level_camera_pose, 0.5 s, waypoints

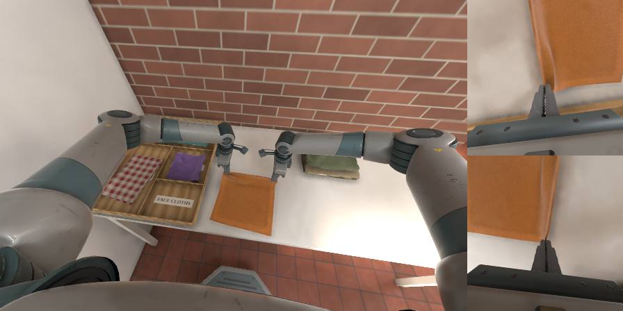R 200 715 446, 1 100 2, 20 -2 98, 3. L -34 714 492, 1 100 2, -20 2 -98, 4. Base. Head 8 50. Camera 1578, 0 77 64, 100 0 0
R550679362501600502520498598003 L492678373501600502480502402004 B500500500 E500500

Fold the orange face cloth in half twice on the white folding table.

R547665348503599512520487597000 L488666359503599512480513403000
